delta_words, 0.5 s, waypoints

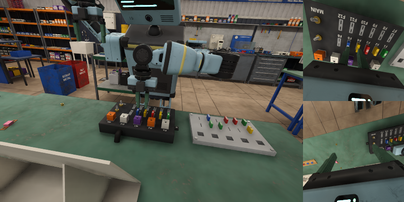R -272 36 673, 0 100 0, 99 0 -17, 110. L -25 275 516, 0 100 0, 99 0 -17, 24. Base. Camera 371, 2 44 90, 100 -6 0

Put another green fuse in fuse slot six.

R right 0 L right 192 up 3 near 16 tipaway 0 B500500500
